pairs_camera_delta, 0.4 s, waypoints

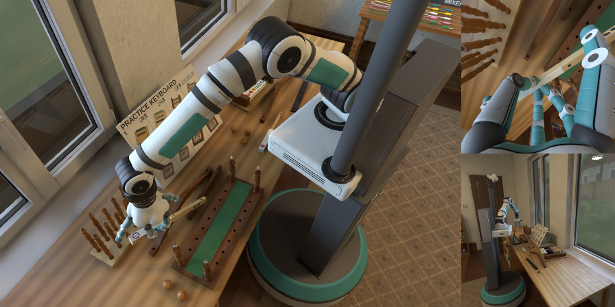R -213 207 890, 0 63 77, 64 59 -48, 7, tips 0 -12 146, 96 -31 141, 6 9 147, -6 9 146, -96 -31 142. Base. Camera 1017, 0 -63 -77

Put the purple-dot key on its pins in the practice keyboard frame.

position x=+43 y=-93 z=+65 rotation rx=+0.5 ry=+18.2 rz=+20.6 grip=+5 thumb thumb_x=+0 thumb_y=+27 thumb_z=-20 index index_x=-5 index_y=+1 index_z=+3 middle middle_x=-13 middle_y=-22 middle_z=-17 ring ring_x=+12 ring_y=-20 ring_z=-16 little little_x=+4 little_y=+1 little_z=+1 | base forward=+0 left=+0 turn_left=+0.0
